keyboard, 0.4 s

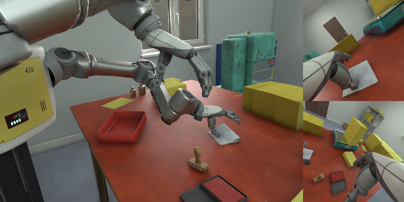R 57 154 514, 0 100 0, 95 0 -30, 104, tips 9 -10 133, 25 112 135, 7 113 135, -11 113 131. L 254 437 804, 29 95 9, -90 30 -31, 89, tips 16 -33 134, 27 -136 123, 6 -141 128, -15 -137 122. Camera 458, -3 33 94, 100 8 0

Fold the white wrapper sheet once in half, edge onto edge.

L> a2 r2 s1 i2 l5
